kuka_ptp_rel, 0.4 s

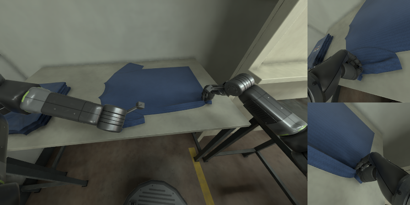R joints 67 47 -51 94 53 -71 26, 610 -256 15, 1 0 -100, 98 19 1, 0, tips 14 48 120, 22 56 125, 3 55 124, -12 50 122, -28 53 109. L joints 113 43 -115 136 58 -97 133, 410 201 16, 1 0 -100, -78 -63 -1, 0, tips 18 -45 122, 21 -58 126, 4 -52 123, -12 -50 122, -28 -53 109. Torso joints 182. Base. Head 5 38. Camera 159 7 463, 67 7 -74, 9 -100 -1

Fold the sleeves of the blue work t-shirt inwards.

R: PTP_REL {A1 1.38, A2 -0.36, A3 0.13, A4 -0.31, A5 0.78, A6 -1.81, A7 -0.41}
L: PTP_REL {A1 3.33, A2 1.17, A3 3.09, A4 -0.01, A5 4.91, A6 -0.65, A7 -3.92}
L: SET_thumb({thumb_x -0.2, thumb_y -1.1, thumb_z -0.7})
L: SET_index({index_x -0.4, index_y 1.8, index_z -0.4})
L: SET_middle({middle_x 0.3, middle_y 1.4, middle_z -0.6})
L: SET_ring({ring_x 0.0, ring_y 0.9, ring_z 0.0})
L: SET_little({little_x -0.1, little_y 1.0, little_z 0.0})
